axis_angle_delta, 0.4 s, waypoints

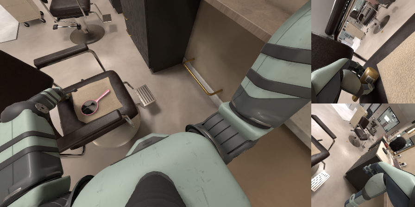R 500 -256 546, 0 0 -100, 100 0 0, 81, tips 13 -10 103, 18 89 104, 3 90 105, -11 90 102. L 706 388 20, 15 16 -98, -91 -37 -20, 28, tips 13 -17 104, 18 -58 105, 3 -58 105, -11 -57 102. Camera 110 -26 649, 39 -19 -90, -43 -90 0

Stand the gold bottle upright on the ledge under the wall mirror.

right position: 0.0 0.0 0.0; rotation: 0.18 -0.98 -0.05 0.1
left position: 0.0 -0.2 0.5; gripper: 1.3; thumb: 0.0 -2.2 -0.6; index: 0.0 1.2 -0.3; middle: 0.0 0.6 -0.2; ring: 0.0 0.3 -0.1
